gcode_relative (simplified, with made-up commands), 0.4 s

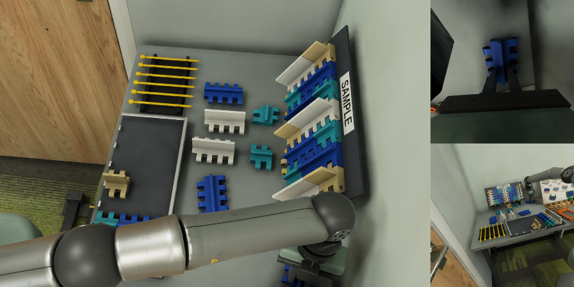R 715 118 851, -4 -17 -98, 97 -22 0, 22. Base. Camera 570 -123 1695, -5 53 -84, 99 10 0

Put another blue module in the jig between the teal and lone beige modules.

G91 G1 X0.0 Y0.0 Z0.0 A0.0 B0.0 C0.0 S0.0
